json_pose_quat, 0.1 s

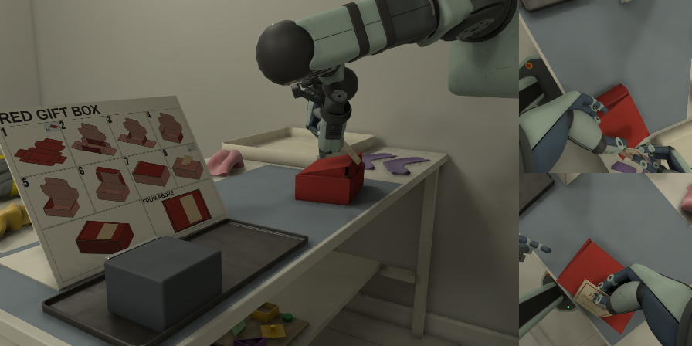R 461 -27 935, -84 -2 -54, 53 22 -82, 0, tips 13 33 104, 20 42 105, 5 42 105, -8 35 49. L 409 95 941, 65 -72 -24, 17 -18 97, 35, tips 12 -6 104, 12 -72 105, 5 -37 62, -8 -34 55. Base. Camera -220 1002 1123, 66 -72 -23, -74 -67 1
{"right": {"position": [0.461, -0.027, 0.935], "rotation": [0.368, -0.543, -0.691, 0.305], "gripper": 0.000, "thumb": [0.013, 0.033, 0.104], "index": [0.020, 0.042, 0.105], "middle": [0.005, 0.042, 0.105], "ring": [-0.008, 0.035, 0.049]}, "left": {"position": [0.409, 0.095, 0.941], "rotation": [0.574, 0.735, 0.285, 0.221], "gripper": 0.035, "thumb": [0.012, -0.006, 0.104], "index": [0.012, -0.072, 0.105], "middle": [0.005, -0.037, 0.062], "ring": [-0.008, -0.034, 0.055]}, "base": [0.000, 0.000, 0.000]}

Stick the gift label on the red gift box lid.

{"right": {"position": [0.461, -0.026, 0.935], "thumb": [0.014, 0.040, 0.102], "index": [0.019, 0.039, 0.104], "middle": [0.005, 0.039, 0.104], "ring": [-0.008, 0.036, 0.048]}, "left": {"position": [0.406, 0.085, 0.935], "rotation": [0.548, 0.755, 0.293, 0.210], "gripper": 0.029, "thumb": [0.012, -0.012, 0.104], "index": [0.012, -0.066, 0.105], "middle": [0.005, -0.037, 0.061]}}
